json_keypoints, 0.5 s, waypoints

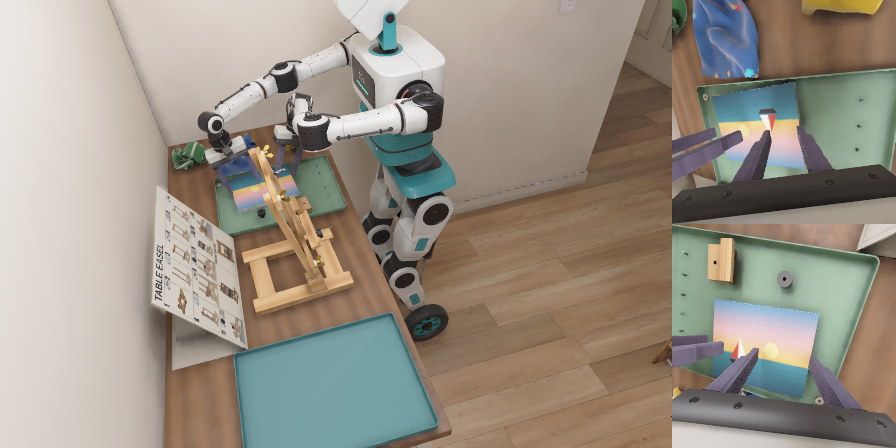R 575 -59 53, -18 -1 -98, 98 4 -18, 92. L 425 -66 54, 36 1 -93, -93 -4 -36, 47. Base. Camera 568 1273 1042, -16 -71 -69, -95 30 -9
{"right": {"points": [597.1, -58.0, 171.4, 520.3, -61.1, 63.6, 630.3, -56.7, 43.2]}, "left": {"points": [382.0, -67.3, 166.1, 393.3, -66.9, 42.0, 456.0, -64.3, 65.9]}, "base": [0.0, 0.0, 0.000]}

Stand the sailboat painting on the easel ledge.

{"right": {"points": [594.3, -58.8, 174.4, 501.7, -62.4, 69.5, 643.1, -56.6, 43.3]}, "left": {"points": [370.8, -66.6, 166.9, 382.1, -66.2, 42.8, 444.9, -63.5, 66.7]}, "base": [-0.1, 0.0, -0.001]}
